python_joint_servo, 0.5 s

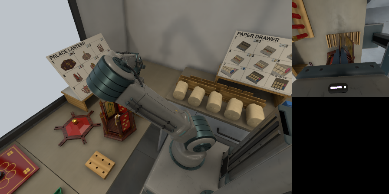R joints 145 -48 99 117 53 66 20, 453 -165 965, 0 0 -100, -100 1 0, 3. Torso joints 513. Base. Camera 101 339 1525, 34 -63 -70, -87 -49 1
arm.servo_j([2.533, -0.834, 1.735, 2.047, 0.933, 1.147, 0.349])
arm.gripper.move(0.003)
torso.move(0.513)
base.move(0.000, 0.000, 0.000)

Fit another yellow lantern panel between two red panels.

arm.servo_j([2.456, -0.747, 1.576, 1.933, 0.781, 1.310, 0.447])
arm.gripper.move(0.000)
